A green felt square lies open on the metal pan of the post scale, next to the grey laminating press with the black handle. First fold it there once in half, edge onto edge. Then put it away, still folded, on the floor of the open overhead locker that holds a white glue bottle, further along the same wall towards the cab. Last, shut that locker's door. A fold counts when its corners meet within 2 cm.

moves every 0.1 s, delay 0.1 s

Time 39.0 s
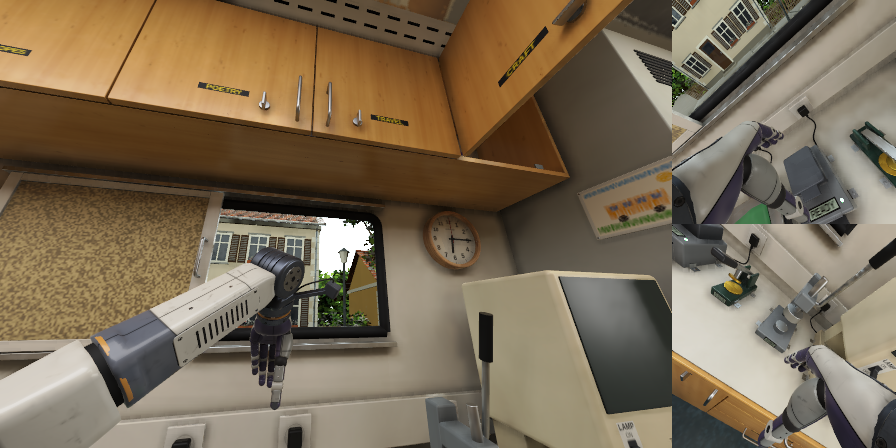C479 R590573331500600500476500597096t515488623i521606624m504606625r487607622l472604602e638584269 L473536375500600500524500403096t515512623i521394624m504394625r487393622l472396602e438532294 E486479

hold
E504509
E515531
E530562
E546596
E558623
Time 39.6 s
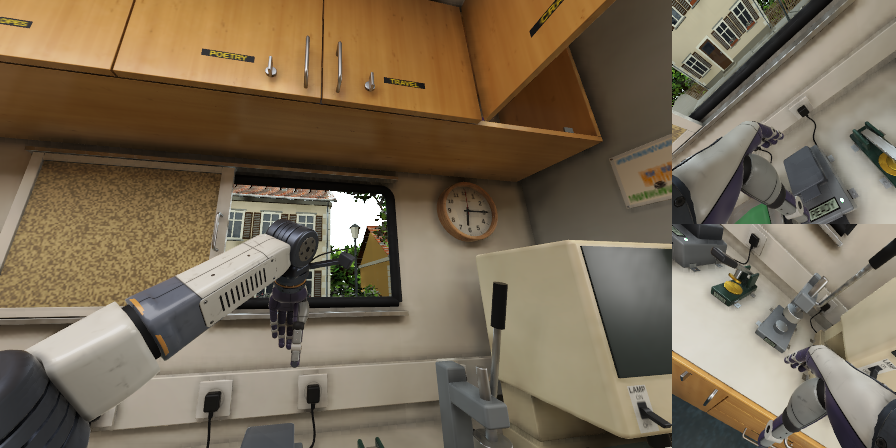C488 R597570322500600500483500599096t515488623i521606624m504606625r487607622l472604602e640581257 L483533374500600500517500401096t515512623i521394624m504394625r487393622l472396602e442529296 E491488

E567642
E570648
E567641
E558622
E545594
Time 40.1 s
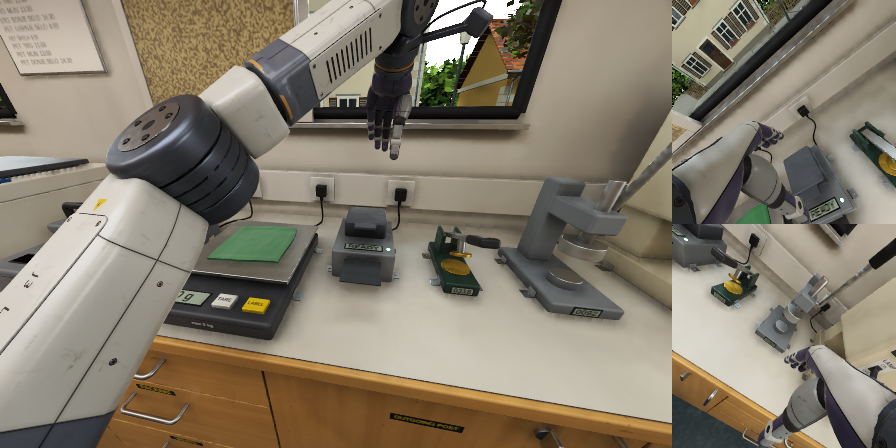C534 R623553276500600500521500598096t515488623i521606624m504606625r487607622l472604602e640564199 L537516366500600500479500402096t515512623i521394624m504394625r487393622l472396602e471512309 E512533

E528558
hold
hold
hold
hold
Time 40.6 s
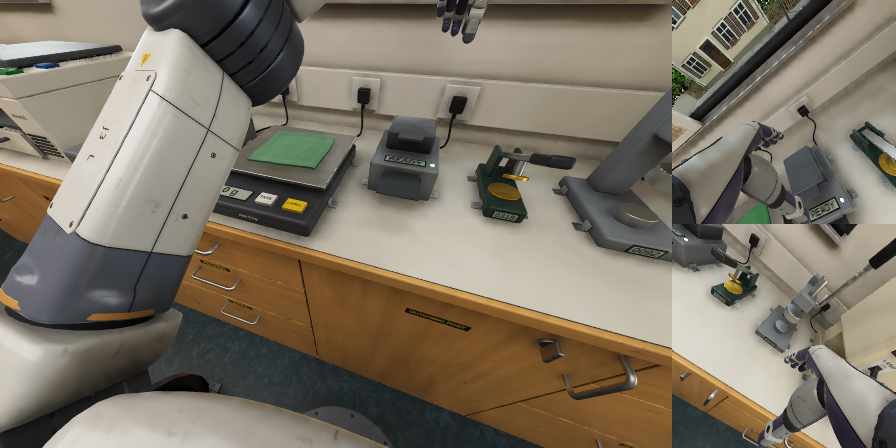C545 R627549265500600500530500595096t515488623i521606624m504606625r487607622l472604602e636559187 L551511363500600500470500405096t515512623i521394624m504394625r487393622l472396602e479507312 E518545

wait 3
R500498500 L500498500
R500494500e500494500 L500494500e500494500
R500489500e500489499 L500489500e499489501
R500485500e500484499 L500485500e499484501
R500481500e500481500 L500481500e500481500
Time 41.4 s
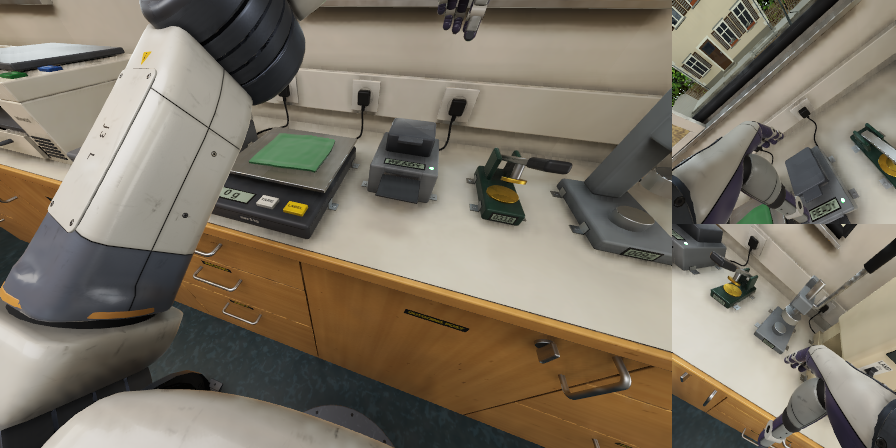C545 R627548265500600500531500595096t515488623i521606624m504606625r487607622l472604602e636560187 L551511363500600500470500405096t515512623i521394624m504394625r487393622l472396602e479508312 E518545

R500477500e500478501 L500477500e501478498
R500473500e501476503 L500473500e504476496
R500474500e501476503 L500474500e504477497
R500477500e500477501 L500477500e501477499
R500480500e500480499 L500480500e499479501
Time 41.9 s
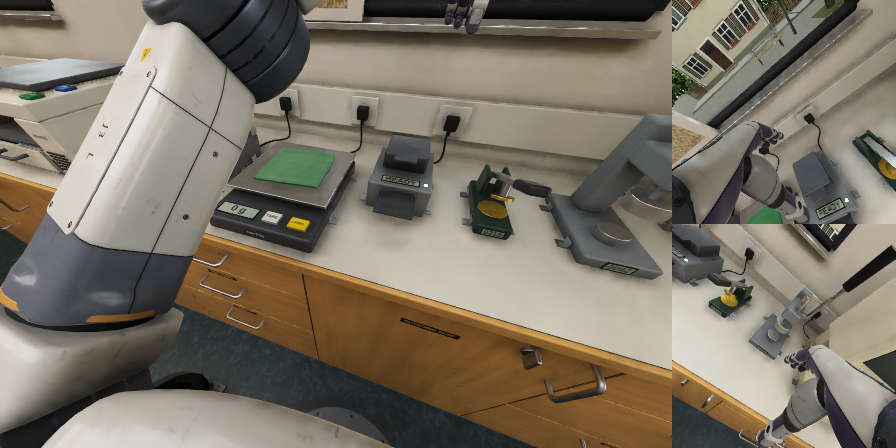C545 R627547265500600500531500595096t515488623i521606624m504606625r487607622l472604602e637559188 L551509363500600500470500405096t515512623i521394624m504394625r487393622l472396602e480507311 E518545

R500479500e500479499 L500478500e499478501
R500476500e500476500 L500476500e501477500
R500478500e500478499 L500478500e500478500
R500478500e500478500 L500478500e500478500
R500479500e500479499 L500480500e499479501
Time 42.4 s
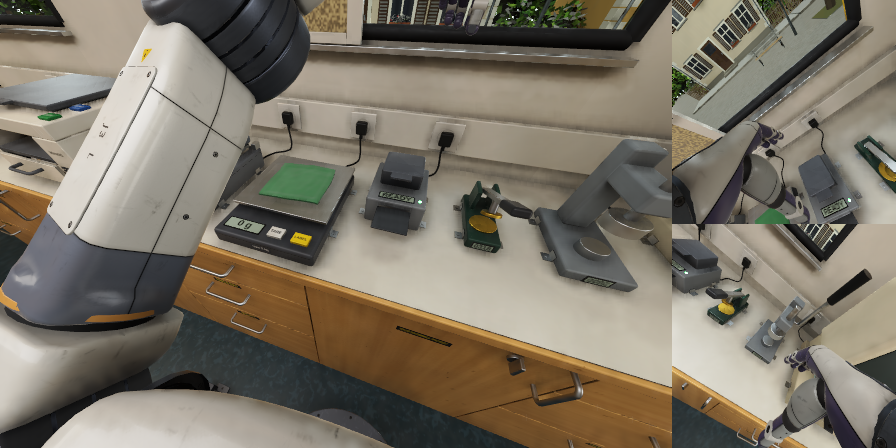C545 R627547265500600500531500595096t515488623i521606624m504606625r487607622l472604602e636558188 L551509363500600500470500405096t515512623i521394624m504394625r487393622l472396602e480506311 E518545

R500478500e500478500 L500478500e500478500
R500479500e500479500 L500479500e500479500
R500480500e500480500 L500479500e499479500
R500479500e500479500 L500479500e500479500
R500479500e500479500 L500479501e500479500
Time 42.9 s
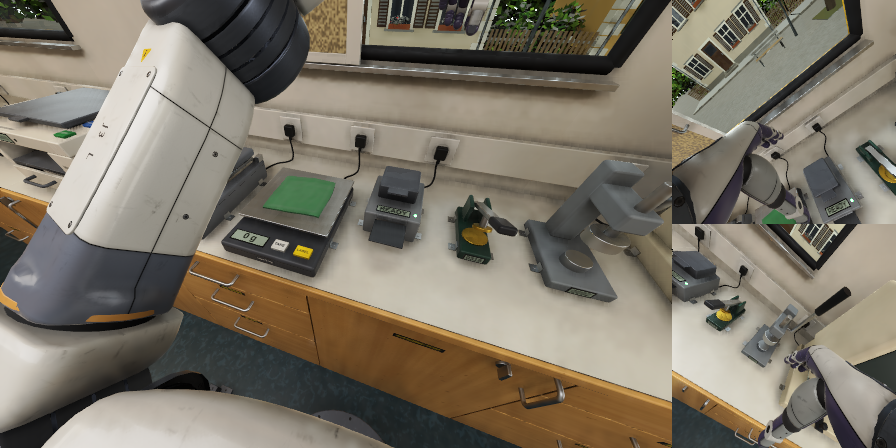C545 R627547265500600500531500595096t515488623i521606624m504606625r487607622l472604602e636560188 L551509363500600500470500405096t515512623i521394624m504394625r487393622l472396602e480507311 E518545

R500478500e500478500 L500479500e500478500
R500479500e500479500 L500479500e500479500
R500480500e500480499 L500480500e499480501
R500479500e500479500 L500479500e500479500
R500479500e500479500 L500479500e500479500
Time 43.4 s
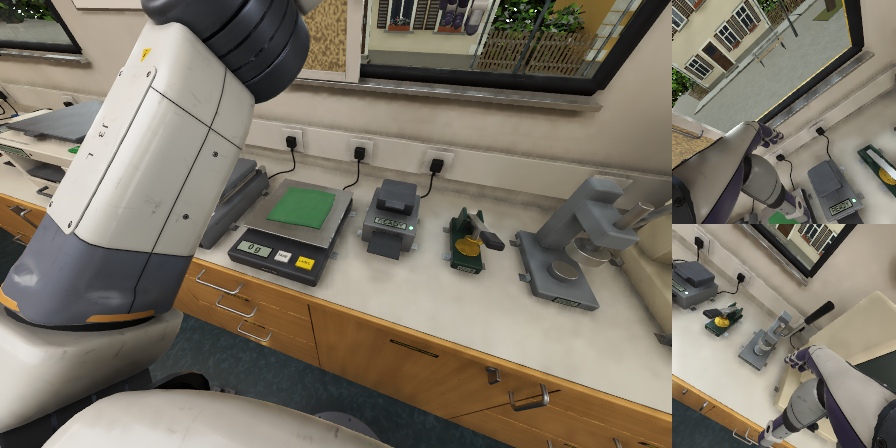C545 R627547265500600500531500595096t515488623i521606624m504606625r487607622l472604602e636560188 L551510363500600500470500405096t515512623i521394624m504394625r487393622l472396602e480508311 E518545

R500479500e500479500 L500479500e500479500
R500480500e500480499 L500480500e499479501
R500479500e500479500 L500479500e500479500
R500479500e500480500 L500479500e500479500
R500480500e500480499 L500480500e499480501
